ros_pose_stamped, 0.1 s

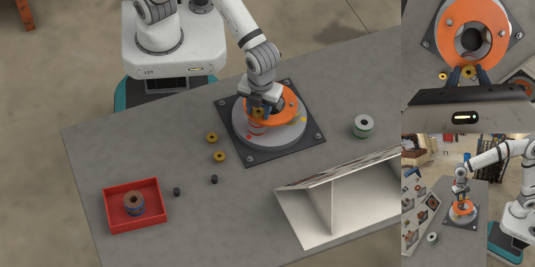R 516 271 104, 0 0 -100, 47 88 0, 39. Camera 1563 77 1559, -56 2 -83, 7 100 -2
pose: {position: {x: 0.5163, y: 0.2709, z: 0.1040}, orientation: {x: 0.243, y: 0.970, z: 0.002, w: 0.002}}
gripper: {position: 0.0391}

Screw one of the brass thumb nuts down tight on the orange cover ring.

pose: {position: {x: 0.5163, y: 0.2709, z: 0.1043}, orientation: {x: 0.002, y: 1.000, z: -0.002, w: 0.004}}
